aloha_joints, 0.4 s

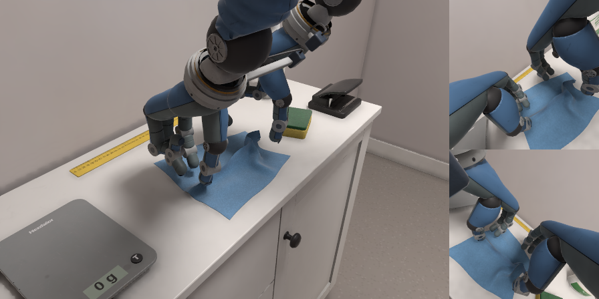R joints 128 -19 8 93 8 4 0, 762 -19 64, 0 0 -100, 98 22 0, 93, tips 26 15 198, 42 134 200, 11 135 200, -18 65 106. L joints 126 -9 5 97 4 8 -1, 769 140 42, -1 0 -100, -99 13 1, 30, tips 26 -47 198, 42 -102 199, 11 -103 199, -18 -64 106. Torso joints 249. Camera 341 564 472, 54 -64 -55, -77 -64 -1
[2.196, -0.163, 0.081, 1.685, 0.073, 0.139, -0.012, 0.20, 0.026, -0.047, 0.198, 0.042, -0.102, 0.199, 0.011, -0.103, 0.199, -0.018, -0.064, 0.106, 2.234, -0.330, 0.146, 1.621, 0.145, 0.071, 0.009, 0.61, 0.026, 0.015, 0.198, 0.042, 0.134, 0.200, 0.011, 0.135, 0.200, -0.018, 0.065, 0.106, 0.249]

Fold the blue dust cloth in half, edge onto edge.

[2.196, -0.163, 0.081, 1.685, 0.073, 0.139, -0.012, 0.19, 0.026, -0.047, 0.197, 0.042, -0.102, 0.200, 0.011, -0.103, 0.199, -0.018, -0.065, 0.106, 2.239, -0.342, 0.139, 1.621, 0.156, 0.065, 0.019, 0.61, 0.026, 0.015, 0.198, 0.042, 0.134, 0.200, 0.011, 0.135, 0.200, -0.019, 0.065, 0.107, 0.249]
